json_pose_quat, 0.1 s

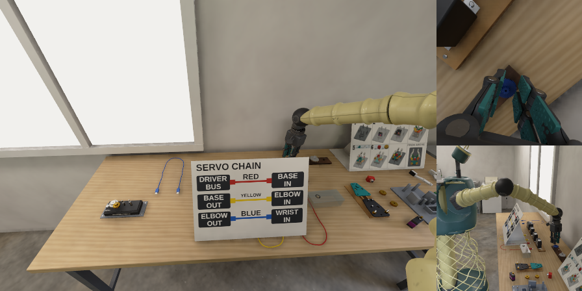R 818 -470 883, 2 1 -100, 91 40 2, 25. Base. Head -6 37. Camera 137 -10 1493, 80 -8 -60, -10 -99 0
{"arm": {"position": [0.818, -0.470, 0.883], "rotation": [0.006, 0.545, 0.838, 0.007], "gripper": 0.025}, "base": [0.000, 0.000, 0.000], "head": [-0.105, 0.644]}

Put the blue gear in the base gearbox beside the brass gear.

{"arm": {"position": [0.818, -0.470, 0.871]}, "head": [-0.103, 0.645]}
